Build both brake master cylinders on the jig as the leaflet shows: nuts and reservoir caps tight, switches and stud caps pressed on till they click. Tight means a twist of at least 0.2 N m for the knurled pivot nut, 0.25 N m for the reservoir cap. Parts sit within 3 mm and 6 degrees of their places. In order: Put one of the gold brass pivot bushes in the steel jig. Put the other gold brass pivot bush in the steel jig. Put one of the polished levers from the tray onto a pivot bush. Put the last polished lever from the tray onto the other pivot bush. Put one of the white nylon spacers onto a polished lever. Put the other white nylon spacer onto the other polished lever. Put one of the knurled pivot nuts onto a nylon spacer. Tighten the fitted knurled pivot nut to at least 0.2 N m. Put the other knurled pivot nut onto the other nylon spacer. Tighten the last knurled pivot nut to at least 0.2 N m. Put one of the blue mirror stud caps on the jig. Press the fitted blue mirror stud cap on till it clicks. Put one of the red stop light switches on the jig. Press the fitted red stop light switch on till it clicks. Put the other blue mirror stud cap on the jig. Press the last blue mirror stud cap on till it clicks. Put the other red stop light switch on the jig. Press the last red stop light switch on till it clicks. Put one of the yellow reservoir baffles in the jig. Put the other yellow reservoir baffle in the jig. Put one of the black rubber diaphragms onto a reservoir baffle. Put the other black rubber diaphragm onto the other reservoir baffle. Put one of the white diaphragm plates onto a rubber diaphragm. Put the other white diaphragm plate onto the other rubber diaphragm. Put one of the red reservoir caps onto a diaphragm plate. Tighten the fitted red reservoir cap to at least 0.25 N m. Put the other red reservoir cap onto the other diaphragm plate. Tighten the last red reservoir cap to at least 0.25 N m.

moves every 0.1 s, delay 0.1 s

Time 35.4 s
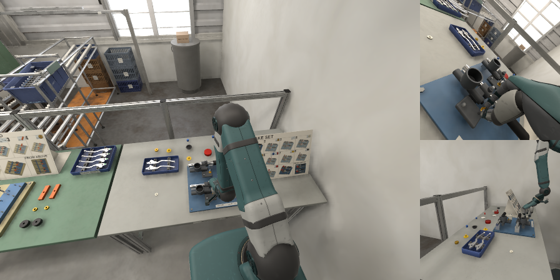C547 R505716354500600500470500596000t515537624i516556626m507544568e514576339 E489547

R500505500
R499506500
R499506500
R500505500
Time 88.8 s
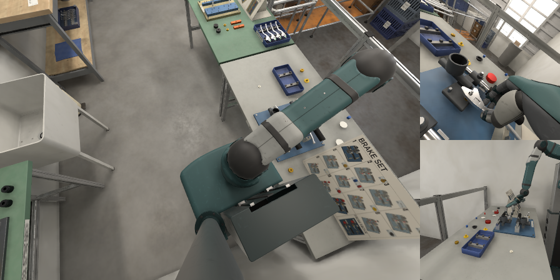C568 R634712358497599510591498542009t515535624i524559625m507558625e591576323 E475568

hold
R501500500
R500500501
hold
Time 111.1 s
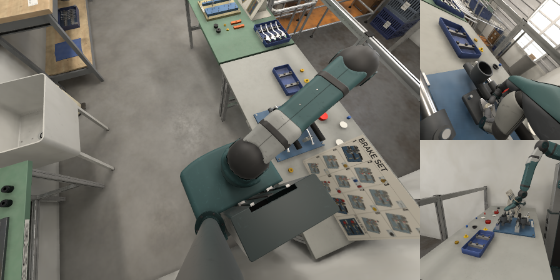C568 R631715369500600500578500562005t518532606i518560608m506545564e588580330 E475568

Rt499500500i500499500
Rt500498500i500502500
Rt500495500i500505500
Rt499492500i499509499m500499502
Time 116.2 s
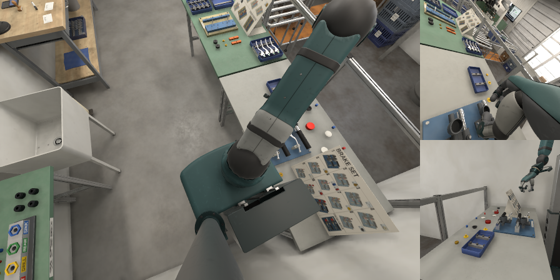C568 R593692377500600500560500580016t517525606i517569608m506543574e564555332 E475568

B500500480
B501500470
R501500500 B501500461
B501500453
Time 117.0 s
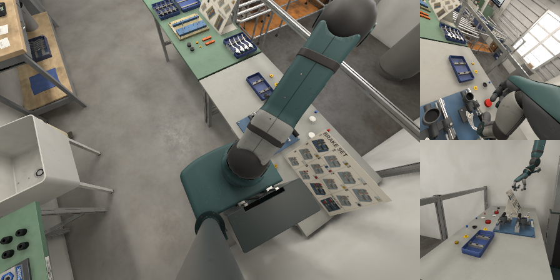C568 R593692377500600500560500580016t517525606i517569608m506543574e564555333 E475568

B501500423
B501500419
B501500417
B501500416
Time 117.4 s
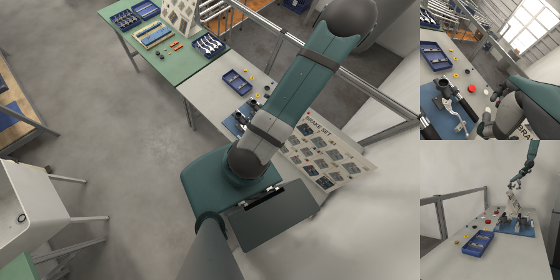C568 R594692377500600500560500580016t517525606i517569608m506543574e564555332 E475568

B501500416
B501500417
B501500420
B501500424
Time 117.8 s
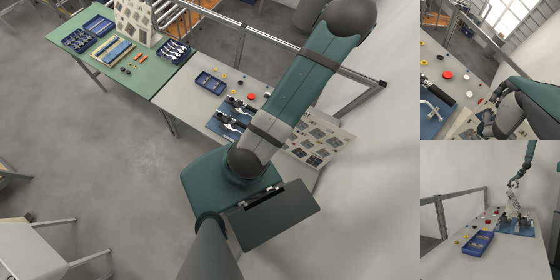C568 R593692377500600500560500580016t517525606i517569608m506543574e564555332 E475568

B501500428
B501500433
B501500439
B501500447
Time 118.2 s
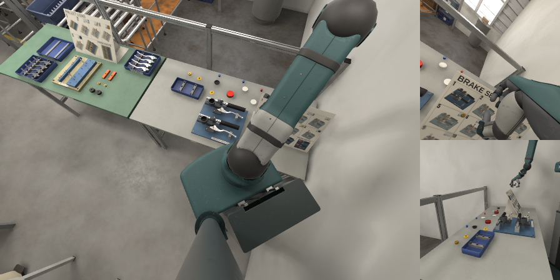C568 R593692377500600500560500580016t517525606i517569608m506543574e564555332 E475568

B501500454
R499499500 B501500463
B501500472
B500500482
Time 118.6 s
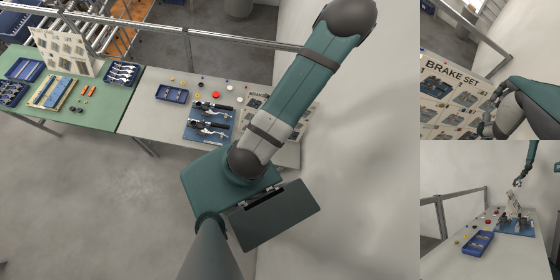C568 R593692377500600500560500580016t517525606i517569608m506543574e564555332 E475568

B500500491
R500500500 B503500492
B512500481
B522499464
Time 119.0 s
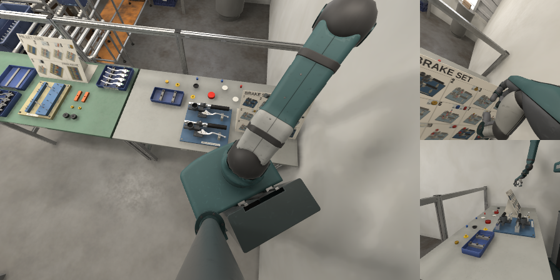C568 R593692378500600500560500580016t517525606i517569608m506543574e564555334 E475568

B531499448
R500501502 B538498438
B541498433
B541498433
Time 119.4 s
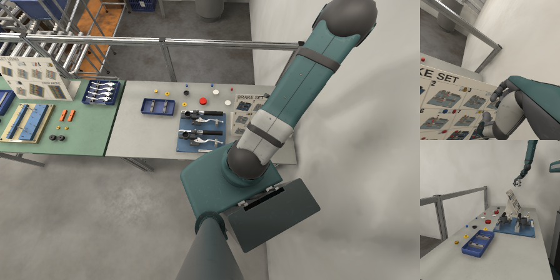C568 R593692377500600500560500580016t517525606i517569608m506543574e565555334 E475568

B537498438
B531498448
B523499463
B512500482
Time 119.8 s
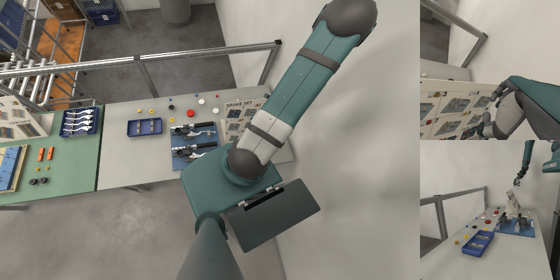C568 R593692377500600500560500580016t517525606i517569608m506543574e565555332 E475568

hold
R500499498
hold
hold
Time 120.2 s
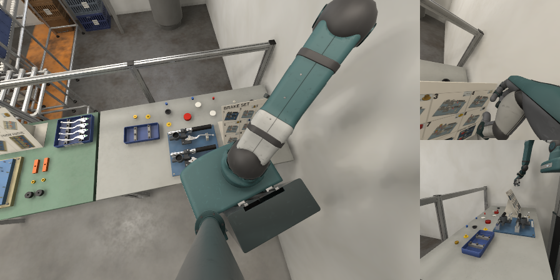C568 R593692378500600500560500580016t517525606i517569608m506543574e564555333 E475568

R499500503t500499500i500501500
R494499511499498501500
R488499521499495501500
R481501533498492501500
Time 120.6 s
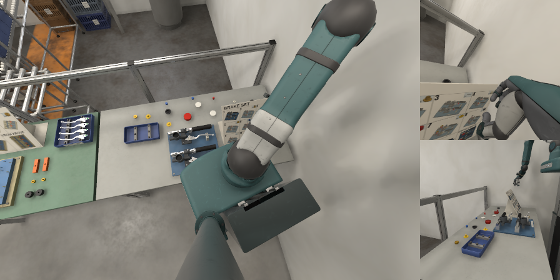C568 R592692381499600499558501581017t517524606i517569608m506543574e562555334 E475568

R475504542497490502500
R472508545497489502500
R471511543497490501500
R470517540498491501500
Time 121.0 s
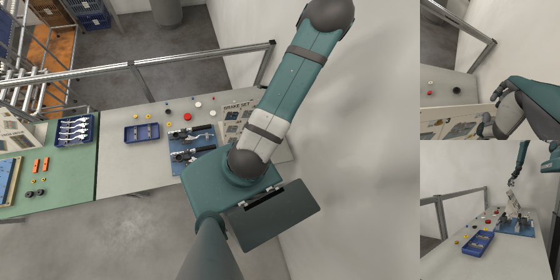C568 R580695399497600494544507589018t517524606i517570608m506543574e556560342 E475568

R469524537499491501500
R470531533500492500500
R471534529501493500500
R473537526501494500500
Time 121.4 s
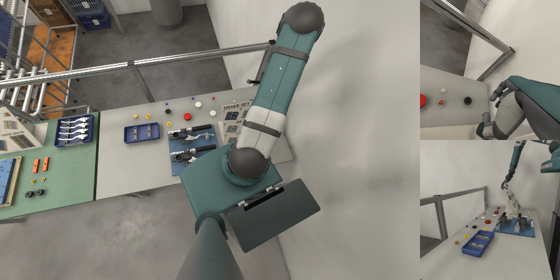C568 R570705412497600492534508594018t517524606i517570608m506543574e551573353 E475568

R475539525501494500500
R476541525501494500500
R476542525501494500500
R476541525500495500500
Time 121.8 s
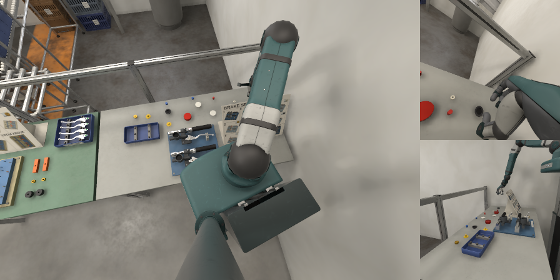C568 R560722422498600492526508596018t517524606i517570608m506543574e546590361 E475568

R477541525500495500500
R479542524500495500500
R481543521500496500500
R485540516500497500500
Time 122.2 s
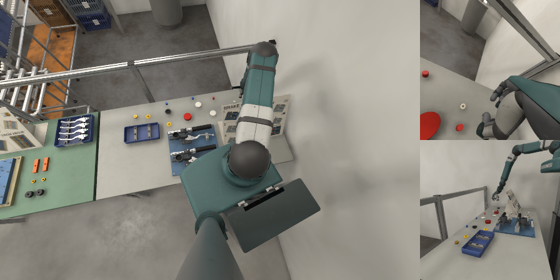C568 R551740433498600490518510598018t517524606i517570608m506543574e541611365 E475568

R490536511500498500500
R495528506
R499521502500500500500
R501512501
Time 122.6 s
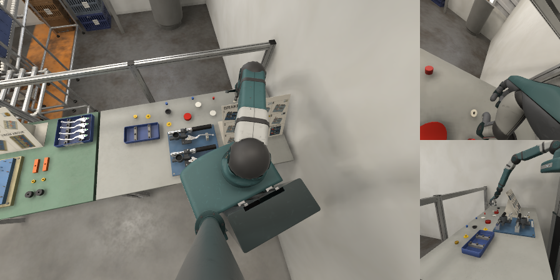C568 R547754437498599489515511598018t517524606i517570608m506543574e539626364 E475568

R501507500
hold
hold
R500500500
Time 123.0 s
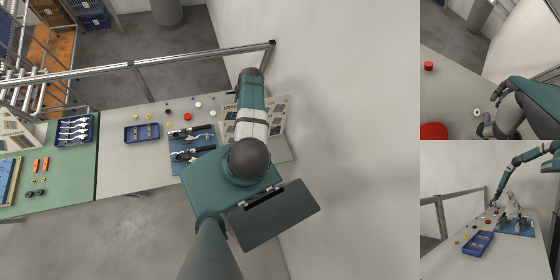C568 R547756437498599489516511598018t517524606i517570608m506543574e539628364 E475568

hold
hold
R500500500
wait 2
R499511498
R497521496
R497524496
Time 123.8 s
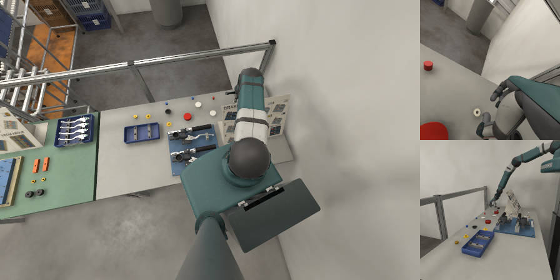C568 R547759436498599489516511598018t517524606i517570608m506543574e539633363 E475568

R499519499
R500514500
R500509501
R500506501
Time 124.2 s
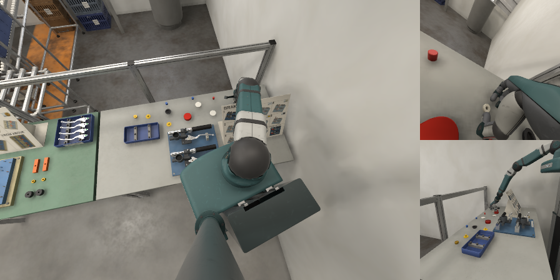C568 R546767436498599489515511598018t517524606i517570608m506543574e538641360 E475568

R500504500
hold
hold
hold
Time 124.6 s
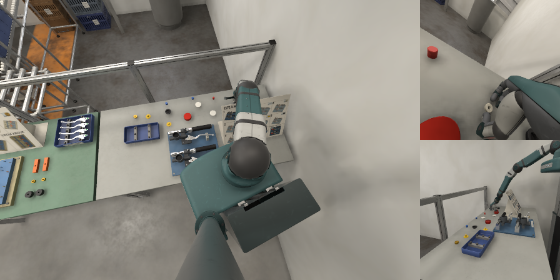C568 R546768436498599489515511598018t517524606i517570608m506543574e538643360 E475568

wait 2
Rt500505500i500495500
hold
Ri500495500
Rt500502500i500495500
Ri500495500
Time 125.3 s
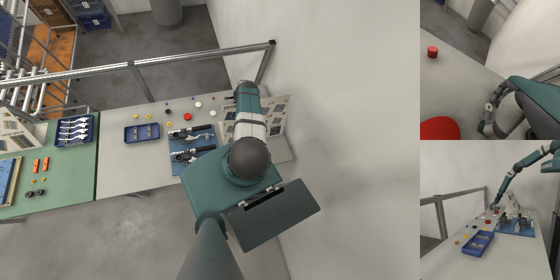C568 R546768436498599489515511598010t517529606i518564608m506543574e538643360 E475568

Rt500502500i500495500
Rt501503500i501495500
Rt501504500i501495500
Rt500501500i500499500
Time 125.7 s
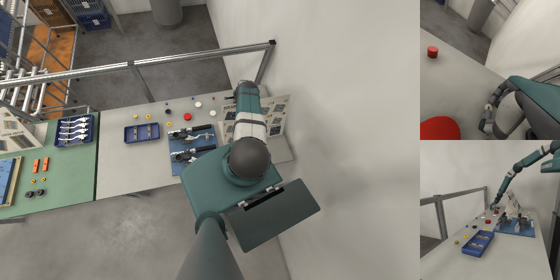C568 R546768436498599489515511598006t518531607i518559608m506543574e538643360 E475568

R500501500t500501498i500498498m500500499
Rt500503497i500496497m500500497
Rt500503498
R500501500i501496498m500500497
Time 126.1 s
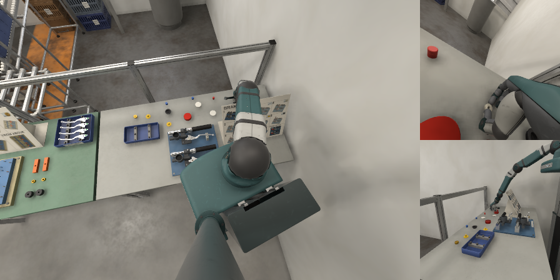C568 R546768436498599489515511598005t518531606i518559608m506543572e538643360 E475568

Rm500500497
Rm500500497
hold
Rm500500497
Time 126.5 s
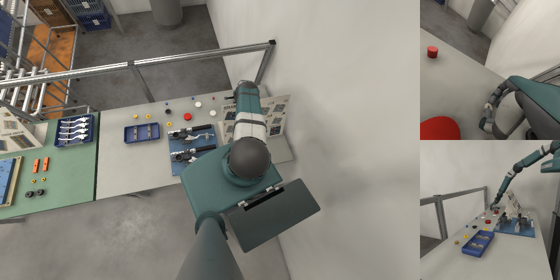C568 R546768436498599489516511598005t518532607i518560608m506543568e538643360 E475568

hold
hold
Rm500501498
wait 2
R499490499500500500500
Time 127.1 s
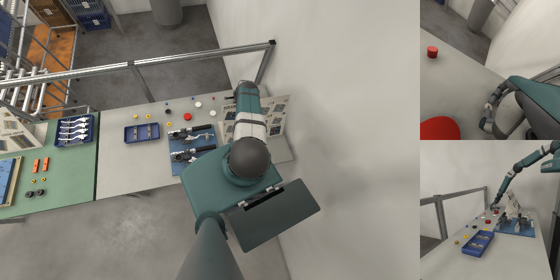C568 R546768436498599489516511598006t518532607i518560608m506544565e538643360 E475568

R495480496500499500500
R481474490500497500500
R466475481499494500500
R458476477499492500500
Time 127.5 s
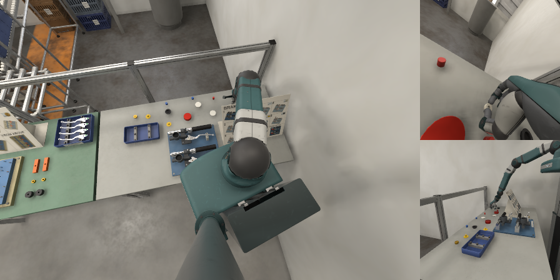C568 R537757431499599490510510599005t518532607i518560608m506545565e535627365 E475568

R457477476498492500500
R457477475498492500500
R456477474498492500500
R457478472498492500500
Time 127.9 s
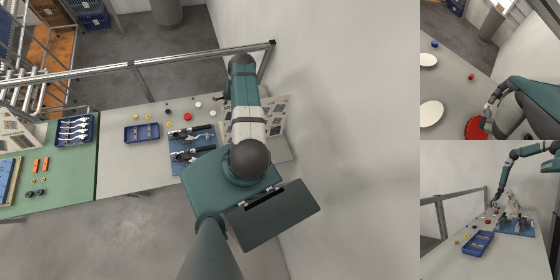C568 R522749421500599488499512599005t518532607i518560608m506545565e525611367 E475568

R458479470498492500500
R460479467498492500500
R463481464498492500500
R466483461498492500500
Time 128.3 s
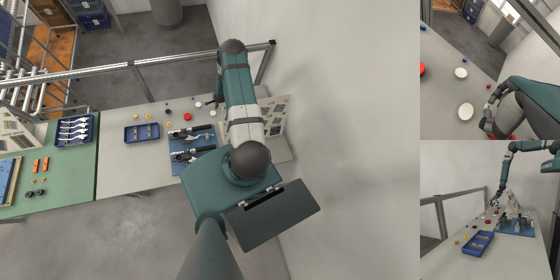C568 R504739405502599486486514598005t518532607i518560608m506545565e515599365 E475568

R468486458498491500500
R471488455499491500500
R474489452499492500500
R477491450499492500500
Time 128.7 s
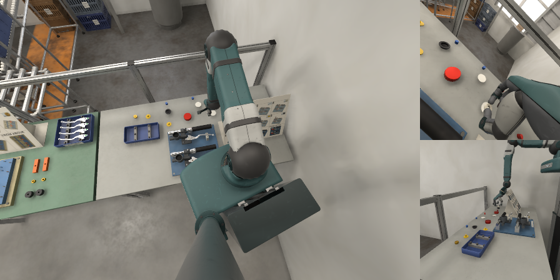C568 R495734389504599486475515596005t518532607i518560608m506545565e505590361 E475568

R478493450499491500500
R480495449500491500500
R481495449500490500500
R482496448500489500500
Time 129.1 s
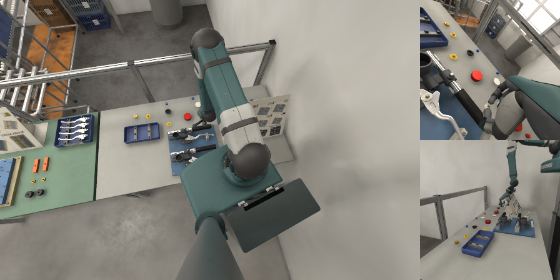C568 R487732367506599487462515591005t518532607i518560608m506545565e495588357 E475568

R482497447500489500500
R483498447500488501500
R484499447500487501500
R484501447500485500500
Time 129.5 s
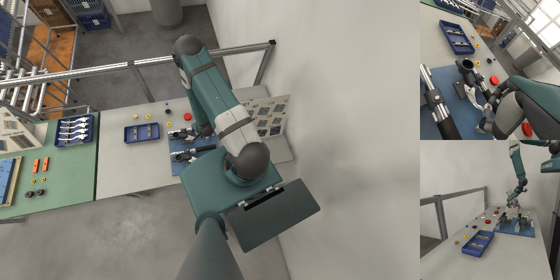C568 R481731346508599489446514583005t518532607i518560608m506545565e481590351 E475568

R484504448500484501500
R484509449501483501500
R486513451501483501500
R489518460501486502500
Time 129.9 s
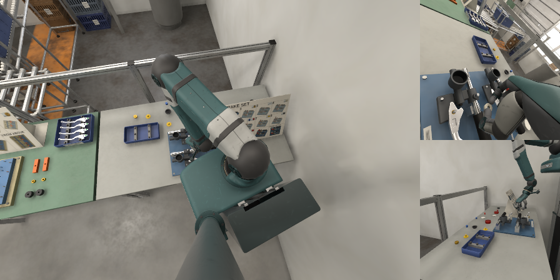C568 R475734325509599492427512568005t518532607i518560608m506545565e465599339 E475568

R492522471501490502500
R495521484500494501500
R498518493
R499512498
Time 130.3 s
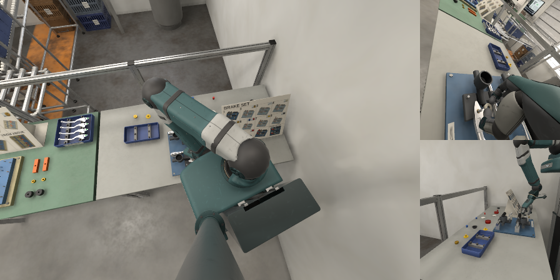C568 R473743317509599493421511560005t518532607i518560608m506545565e458610333 E475568

R500506499
R500502499
R500501500
hold
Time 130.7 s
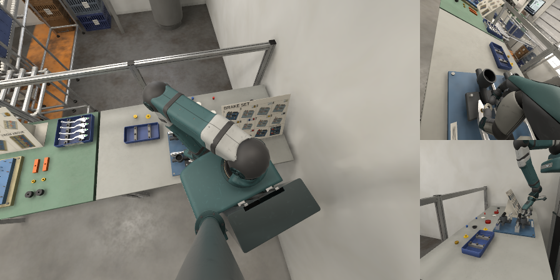C568 R473744317509599493421511560005t518532607i518560608m506545565e458612333 E475568

hold
R500500500
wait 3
R501502500
R501503500
R500504501
R500505501
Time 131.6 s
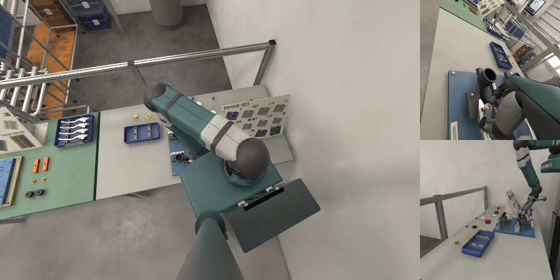C568 R473745317509599493421511560005t518532607i518560608m506545565e458613333 E475568

R500505500
R500505500
R500505500
R501505500
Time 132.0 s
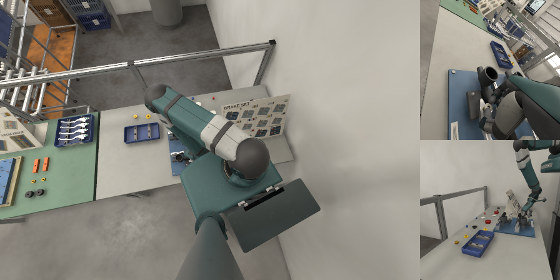C568 R473747317509599493421511560005t518532607i518560608m506545565e458616333 E475568

R500506500
R500506500
R500506500
R500504500
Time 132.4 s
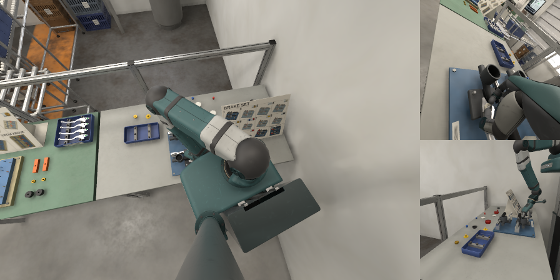C568 R473750317509599493421511560005t518532607i518560608m506545565e458618333 E475568

R500502500
R500500500
hold
hold
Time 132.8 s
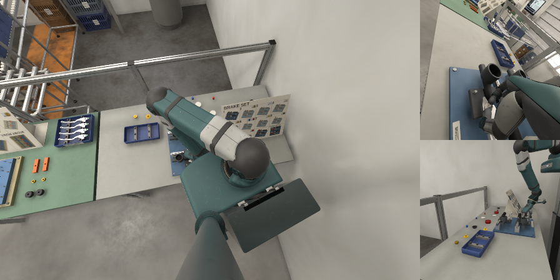C568 R473750317508599493421511560005t518532607i518560608m506545565e458618333 E475568

hold
hold
hold
Rt499501499i500498499
Rt500501500i500499500
